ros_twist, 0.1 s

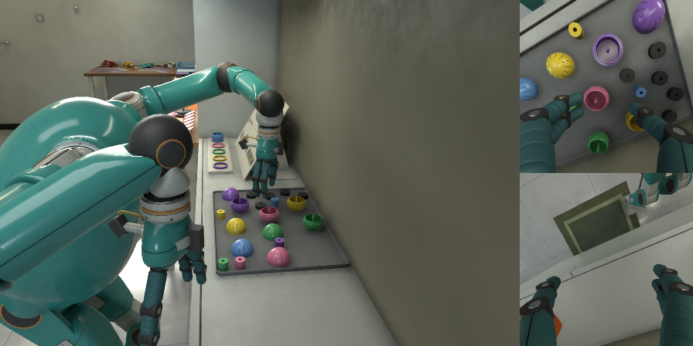R 250 -480 168, 0 0 -100, 36 93 0, 126, tips 0 -75 146, 12 74 147, -12 74 147. L 467 50 100, 0 1 -100, 50 87 0, 63, tips 0 41 145, 12 -40 147, -12 -40 147. Base. Camera 301 -908 543, 14 91 -38, 99 -14 2

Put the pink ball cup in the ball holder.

right_twist: {linear: {x: 0.000, y: 0.000, z: 0.000}, angular: {x: 0.00, y: 0.00, z: 0.00}}
right_gripper: {position: 0.126}
right_thumb: {thumb_x: 0.000, thumb_y: 0.000, thumb_z: 0.000}
right_index: {index_x: 0.000, index_y: 0.000, index_z: 0.000}
right_middle: {middle_x: 0.000, middle_y: 0.000, middle_z: 0.000}
left_twist: {linear: {x: 0.004, y: -0.056, z: -0.078}, angular: {x: -0.04, y: 0.01, z: -0.13}}
left_gripper: {position: 0.064}
left_thumb: {thumb_x: 0.000, thumb_y: 0.000, thumb_z: 0.000}
left_index: {index_x: 0.000, index_y: 0.000, index_z: 0.000}
left_middle: {middle_x: 0.000, middle_y: 0.000, middle_z: 0.000}
cmd_vel: {linear: {x: 0.000, y: 0.000}, angular: {z: 0.00}}
